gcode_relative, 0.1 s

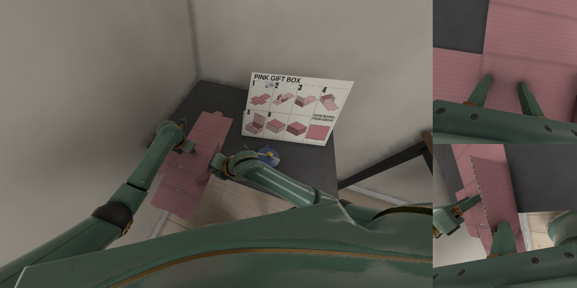R 359 -48 920, 44 40 -80, -41 -70 -58, 0. L 501 51 867, 26 -18 -95, -57 -82 0, 50. Base. Camera 106 -14 1461, 56 -11 -82, -19 -98 0

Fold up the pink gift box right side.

T1 G91 G1 X-2.9 Y-5.5 Z-1.6 A-0.3 B0.1 C-0.4 S0.4
T2 G91 G1 X0.0 Y0.0 Z0.0 A0.0 B0.0 C0.0 S50.1
